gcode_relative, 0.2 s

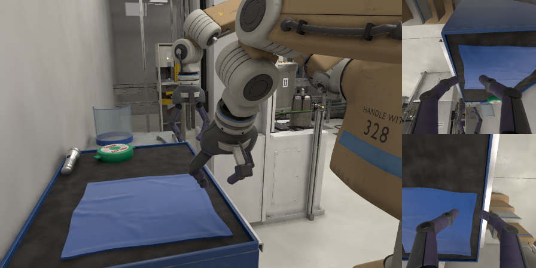R 397 -410 127, 0 0 -100, -100 1 0, 38, tips 0 -28 146, 0 27 146. L 407 -107 127, 0 -50 -87, 100 0 0, 38, tips 0 27 146, 0 -27 147. Camera 556 364 355, -23 -93 -27, -97 24 -1

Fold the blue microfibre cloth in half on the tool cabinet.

T1 G91 G1 X0.0 Y0.1 Z-17.3 A0.0 B0.0 C0.0 S38.0
T2 G91 G1 X0.2 Y0.3 Z-17.7 A0.0 B0.0 C0.0 S37.4
